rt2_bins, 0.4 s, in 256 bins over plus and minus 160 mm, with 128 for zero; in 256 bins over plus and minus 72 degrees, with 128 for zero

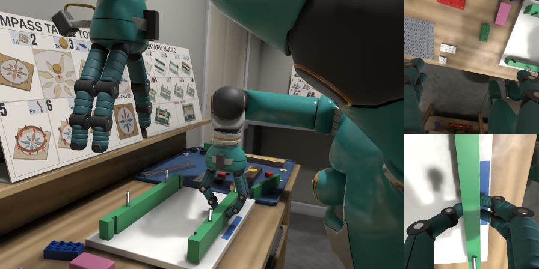R 377 17 921, -2 0 -100, -99 17 2, 15, tips 0 -17 144, 12 16 146, -12 16 146. L 470 337 1149, 0 0 -100, 0 -100 0, 126, tips 0 75 145, 12 -74 147, -12 -74 147. Base. Camera 298 702 1218, 19 -96 -19, -98 -20 5

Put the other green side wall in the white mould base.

0 128 128 122 128 128 128 254 128 128 128 128 128 128 128 128 128 128 128 128 128 128 128 0 128 128 128 128 128 128 128 128 128 128 128 128
